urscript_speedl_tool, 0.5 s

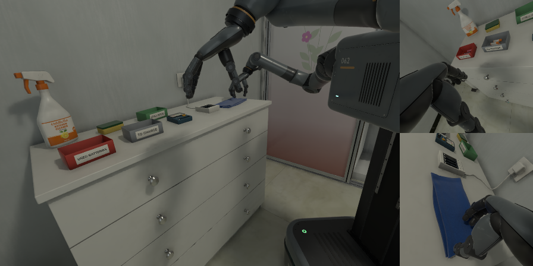R 232 197 1149, 1 100 0, -99 1 -14, 50, tips 17 14 124, 27 80 125, 6 80 125, -16 80 121. L 30 60 454, 0 100 0, 100 0 -3, 96, tips 17 13 122, 29 -106 123, 6 -107 125, -18 -107 121. Camera 390, -3 35 94, 100 9 0

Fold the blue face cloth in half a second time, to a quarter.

speedl(in_tool([0.000, 0.001, 0.047, 0.00, 0.00, 0.00]), a=5) # right
rq_move(122) # right
set_thumb([0.000, 0.000, 0.000]) # right
set_index([0.000, 0.000, 0.000]) # right
set_middle([0.000, 0.000, 0.000]) # right
set_ring([0.000, 0.000, 0.000]) # right
speedl(in_tool([0.000, 0.000, 0.000, 0.00, 0.00, 0.00]), a=5) # left
rq_move(0) # left
set_thumb([0.000, 0.000, 0.000]) # left
set_index([0.000, 0.000, 0.000]) # left
set_middle([0.000, 0.000, 0.000]) # left
set_ring([0.000, 0.000, 0.000]) # left
